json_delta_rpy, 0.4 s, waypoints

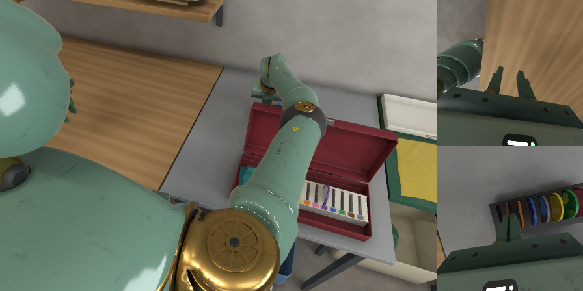R 724 -276 63, 31 0 -95, 0 -100 0, 3. L 448 309 157, -1 0 -100, 100 -5 -1, 30. Base. Camera 9 -239 686, 61 12 -78, 20 -98 1

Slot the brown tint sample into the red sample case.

{"right": {"position": {"x": -6.3, "y": -5.0, "z": 65.4}, "rotation": {"roll": 0.0, "pitch": -0.1, "yaw": 0.0}, "grip": 0.00}, "left": {"position": {"x": -0.1, "y": 0.2, "z": 0.1}}, "base": {"forward": 0.2, "left": 0.2, "turn_left": 0.0}}
